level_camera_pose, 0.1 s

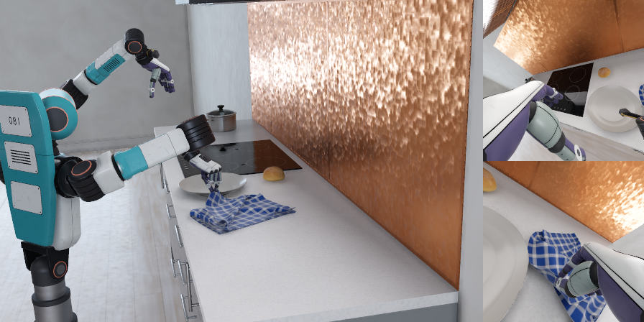R -133 639 2020, 5 100 -1, 95 -5 -30, 0, tips 16 42 123, 16 57 121, 6 36 82, -8 28 64, -17 31 56. L -310 301 2175, 0 100 0, -56 0 -83, 93, tips 15 10 122, 21 -103 119, 4 -105 123, -13 -106 119, -28 -102 98. Camera 1615, -1 26 97, 100 5 0
R467660755505600499595495470000t500500500i500500500m500500500r500500500l500500500 L423575794500600500444500417093t500500500i500500500m500500500r500500500l500500500

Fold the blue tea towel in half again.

R468659755504600499595496470000t502524488i504480492m500499497r499501498l501500500
